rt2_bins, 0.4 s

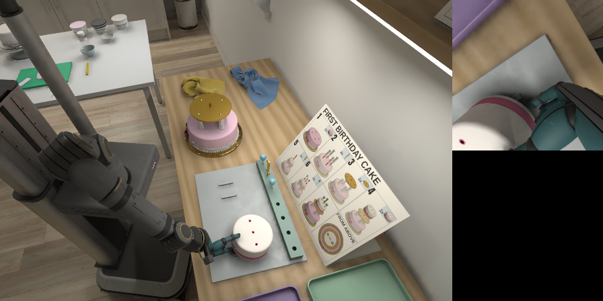R 508 -158 57, 84 45 -31, -27 -15 -95, 51, tips 13 -5 104, 13 82 106, 5 37 62. Base. Camera 560 -465 882, -11 63 -77, 99 12 -4

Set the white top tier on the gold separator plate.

0 136 132 128 132 122 128 90 128 128 128 128 128 127 128 128 128 128 128 128
